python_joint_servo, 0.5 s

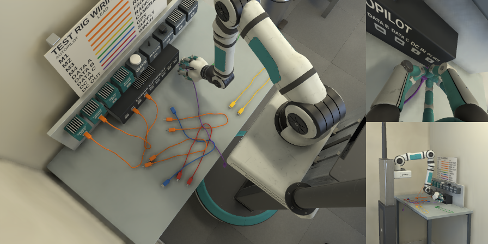R joints 16 72 118 -13 -64 105, 564 -93 903, 81 -2 -59, -21 -95 -25, 8, tips 0 -11 140, 5 -2 138, 6 8 140, -3 14 142, -11 -11 142. Torso joints 918. Base. Camera 192 420 2126, 16 -24 -96, -79 -61 2
arm.servo_j([0.285, 1.259, 2.067, -0.230, -1.122, 1.831])
arm.gripper.move(0.008)
arm.move_thumb(0.000, -0.011, 0.140)
arm.move_index(0.005, -0.002, 0.138)
arm.move_middle(0.006, 0.008, 0.140)
arm.move_ring(-0.003, 0.014, 0.142)
arm.move_little(-0.011, -0.011, 0.142)
torso.move(0.918)
base.move(0.000, 0.000, 0.000)

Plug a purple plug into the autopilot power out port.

arm.servo_j([0.270, 1.265, 2.037, -0.223, -1.111, 1.844])
arm.gripper.move(0.000)
arm.move_thumb(0.000, 0.001, 0.133)
arm.move_index(-0.011, 0.004, 0.125)
arm.move_middle(-0.006, -0.008, 0.124)
arm.move_ring(0.007, -0.009, 0.124)
arm.move_little(0.011, 0.006, 0.123)
